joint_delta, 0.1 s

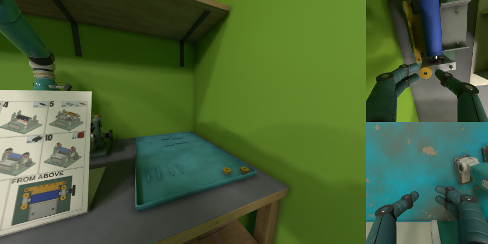R joints -1 34 -76 53 -31 -19 37, -83 -337 347, 0 0 -100, 34 94 0, 33, tips 0 -26 146, 12 24 147, -12 24 147. L joints 26 119 -84 46 -14 73 162, 131 825 975, 0 0 -100, -54 -84 0, 32, tips 0 25 146, 12 -25 147, -12 -24 146. Torso joints 449. Base. Head 46 11. Camera 170 67 1046, 68 70 -19, 72 -70 0

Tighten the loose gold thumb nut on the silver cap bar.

R500500500500500500500501t500500500i500500500m500500500 L500500500501500499499481t500491500i500508500m500507500 B500500500 E500500
